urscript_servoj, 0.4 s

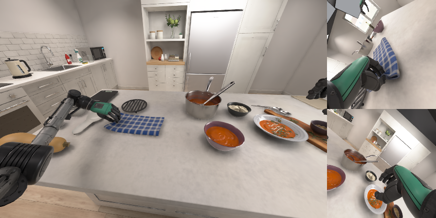R joints 116 104 -82 122 -90 54 -168, 466 -393 250, 42 8 -91, 89 14 42, 35, tips 15 22 125, 21 72 126, 4 73 125, -12 73 122, -28 74 109. L joints 66 37 -16 41 88 -99 -104, 605 354 16, 26 -26 -93, 3 96 -26, 4, tips 17 -43 120, 21 -62 124, 4 -62 124, -12 -62 122, -28 -63 109. Torso joints 240. Camera 149 11 404, 84 11 -53, 12 -99 -2
servoj([2.0296, 1.8105, -1.4239, 2.1239, -1.5779, 0.9413, -2.9278]) # right
rq_move(161) # right
set_thumb([0.015, 0.022, 0.125]) # right
set_index([0.021, 0.072, 0.126]) # right
set_middle([0.004, 0.073, 0.125]) # right
set_ring([-0.012, 0.073, 0.122]) # right
set_little([-0.028, 0.074, 0.109]) # right
servoj([1.1465, 0.6380, -0.2756, 0.7103, 1.5292, -1.7311, -1.8180]) # left
rq_move(244) # left
set_thumb([0.017, -0.043, 0.120]) # left
set_index([0.021, -0.062, 0.124]) # left
set_middle([0.004, -0.062, 0.124]) # left
set_ring([-0.012, -0.062, 0.122]) # left
set_little([-0.028, -0.063, 0.109]) # left
set_torso([0.240])

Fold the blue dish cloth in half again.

servoj([2.0290, 1.8094, -1.4238, 2.1234, -1.5789, 0.9413, -2.9267]) # right
rq_move(162) # right
set_index([0.021, 0.072, 0.125]) # right
set_little([-0.028, 0.075, 0.109]) # right
servoj([1.1517, 0.6223, -0.2630, 0.6691, 1.5456, -1.7352, -1.8308]) # left
rq_move(255) # left
set_thumb([0.018, -0.059, 0.113]) # left
set_index([0.020, -0.050, 0.120]) # left
set_middle([0.004, -0.056, 0.122]) # left
set_ring([-0.012, -0.060, 0.122]) # left
set_little([-0.028, -0.060, 0.109]) # left
